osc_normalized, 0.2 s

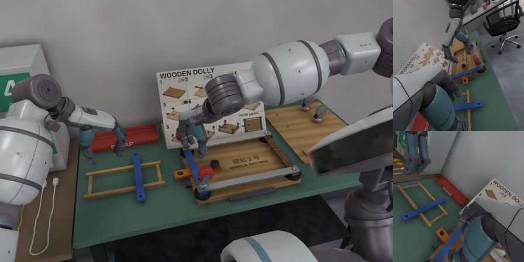R 665 173 178, 0 1 -100, 94 33 1, 55, tips 22 20 153, 29 96 154, 6 95 154. L 658 431 211, 0 0 -100, -34 94 0, 50, tips 21 -23 153, 30 -93 155, 6 -93 154. Base. Camera -89 341 771, 80 -19 -57, -25 -97 -3

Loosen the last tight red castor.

[-0.133, -0.046, -0.010, 0.001, 0.001, -0.218, 0.09, 0.000, 0.000, 0.000, 0.000, 0.000, 0.000, 0.000, 0.000, 0.000, 0.000, 0.000, 0.000, 0.000, 0.000, 0.000, 0.16, 0.000, 0.000, 0.000, 0.000, 0.000, 0.000, 0.000, 0.000, 0.000, 0.000, 0.000, 0.000]
